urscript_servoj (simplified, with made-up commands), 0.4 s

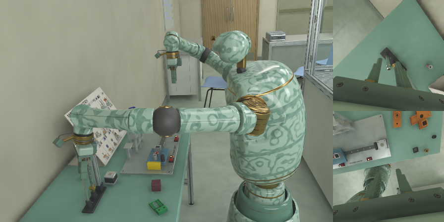R joints 126 59 -79 110 -128 148 -4, 441 -291 298, 0 1 -100, 1 -100 -1, 36. L joints 118 33 -111 50 -111 95 22, 698 367 156, 17 12 -98, 58 -82 0, 31. Torso joints 216. Base. Camera 234 1140 704, 17 -91 -37, -99 -15 -8
right: servoj([2.2017, 1.0332, -1.3869, 1.9216, -2.2321, 2.5882, -0.0749])
right: rq_move(172)
left: servoj([2.0565, 0.5774, -1.9397, 0.8805, -1.9288, 1.6632, 0.3880])
left: rq_move(182)
set_torso([0.216])
set_base([0.000, 0.000, 0.0000])

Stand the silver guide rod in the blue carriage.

left: servoj([2.0483, 0.5775, -1.9371, 0.8779, -1.9289, 1.6538, 0.3907])
set_base([0.000, 0.000, -0.0001])
